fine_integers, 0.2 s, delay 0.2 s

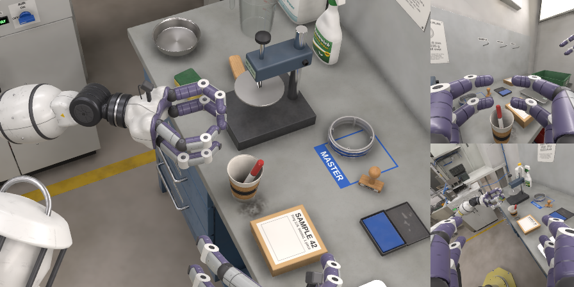R 534 -99 420, 31 82 -48, 81 -49 -32, 202, tips 29 -117 235, 29 116 235, -29 116 235, -29 -116 235. L 720 312 254, 67 -74 5, -74 -67 0, 40, tips 29 33 211, 29 -33 211, -29 -33 210, -29 33 210. Camera 162 -523 1519, 33 51 -80, 84 -54 0
53387,-9870,42032,-20236,-9077,-9218,20170,2948,-11661,23464,2948,11639,23471,-2948,11638,23471,-2948,-11638,23471,72050,31174,25407,16813,-7453,17645,3994,2948,3289,21089,2948,-3264,21089,-2948,-3279,21049,-2948,3291,21050

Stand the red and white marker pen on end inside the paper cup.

53416,-9881,42023,-20257,-9085,-9202,20170,2948,-11660,23465,2948,11635,23473,-2948,11635,23473,-2948,-11635,23473,71897,31423,25516,16746,-7461,17655,3992,2948,3283,21090,2948,-3276,21080,-2948,-3248,21035,-2948,3370,21046
